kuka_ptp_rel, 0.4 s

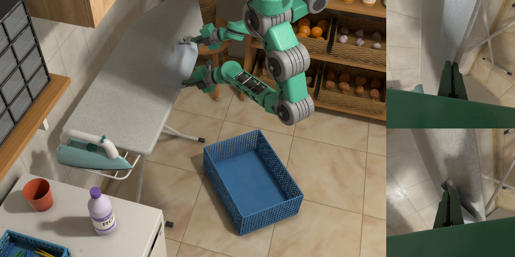R joints -38 -43 9 119 111 56 144, 366 -136 906, 86 -10 -50, -50 6 -87, 3. L joints -42 -52 13 116 108 49 152, 327 128 883, 87 -1 -50, -50 1 -87, 2. Torso joints 391. Base. Camera -123 1463 2218, 19 -63 -76, -96 -29 0

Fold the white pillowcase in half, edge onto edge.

R: PTP_REL {A1 0.31, A2 -0.38, A3 -0.03, A4 0.29, A5 0.16, A6 -0.38, A7 0.00}
R: GRIP(4.5)
L: PTP_REL {A1 -0.01, A2 -0.05, A3 0.04, A4 0.08, A5 0.05, A6 0.05, A7 -0.10}
L: GRIP(0.2)
